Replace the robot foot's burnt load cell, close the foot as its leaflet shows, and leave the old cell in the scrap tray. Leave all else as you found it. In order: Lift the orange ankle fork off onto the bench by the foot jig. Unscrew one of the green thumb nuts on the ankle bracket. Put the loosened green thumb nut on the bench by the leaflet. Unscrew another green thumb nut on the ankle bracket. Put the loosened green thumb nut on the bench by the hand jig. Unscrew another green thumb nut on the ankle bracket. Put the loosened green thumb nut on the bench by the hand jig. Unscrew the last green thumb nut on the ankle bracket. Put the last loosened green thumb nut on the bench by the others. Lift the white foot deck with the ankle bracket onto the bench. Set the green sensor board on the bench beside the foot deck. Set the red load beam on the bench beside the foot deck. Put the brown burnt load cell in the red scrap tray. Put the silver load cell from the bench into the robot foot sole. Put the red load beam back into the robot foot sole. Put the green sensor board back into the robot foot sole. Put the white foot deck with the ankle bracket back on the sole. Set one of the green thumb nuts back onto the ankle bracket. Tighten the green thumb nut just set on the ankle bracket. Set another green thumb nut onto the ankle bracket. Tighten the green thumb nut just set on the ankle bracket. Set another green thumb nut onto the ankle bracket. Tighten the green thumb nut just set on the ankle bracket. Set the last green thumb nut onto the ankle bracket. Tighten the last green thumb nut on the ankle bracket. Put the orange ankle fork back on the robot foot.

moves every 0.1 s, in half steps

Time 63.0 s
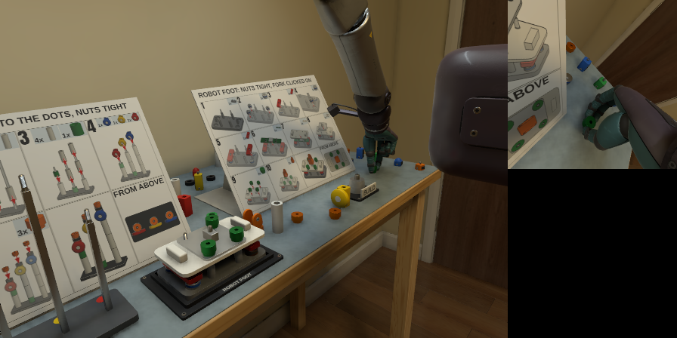C519 R580579478500600500553500585014t515533624i524562624m506561625r490543556l478542551e532469398

R500502496t501517494
Rm500490496
Rt501518494i499493498
Rt502521492i499491497m500488494
Rt502524491i498489497m500486494
Rt503527489i498488496m499485493
hold
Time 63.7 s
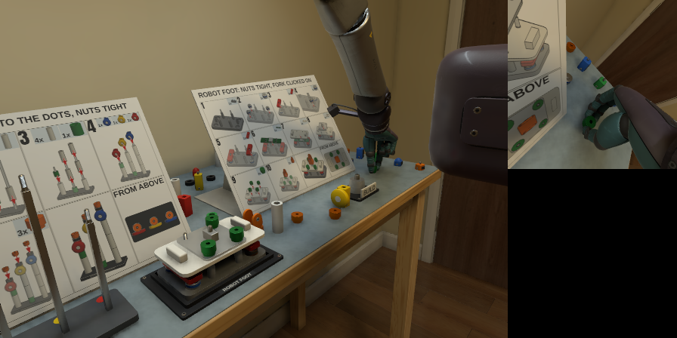C519 R580579478500600500553500585013t515534624i524562624m506561624r490543556l478542551e532469398

Rt502521492i498491497m499489495
R500500496t500508498i499497499m501496499
Rt500499500i500501500m501501500
Rt500497500i500503500m501503500
Rt500495500i500504500m501505500
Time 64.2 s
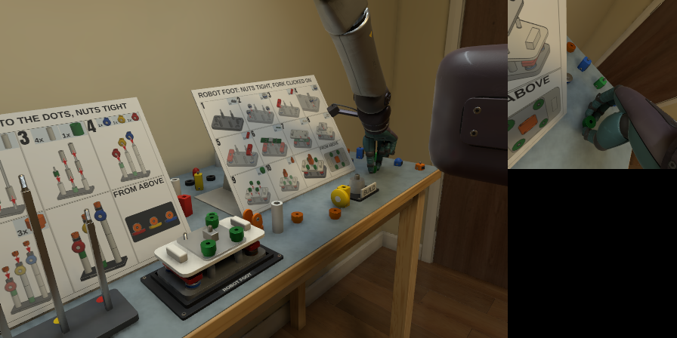C519 R580579478500600500553500585018t515531624i524564625m506564625r490543556l478542551e532469398

Rt500493500i500506500m501506500r500499502l500499501
Rt500494500i500506500m501505500r500498506l501498505
Ri500502500r500499505l500498504
R502496498m500501500r500499503l501498504
R502484498i500499501r500498503l500499504
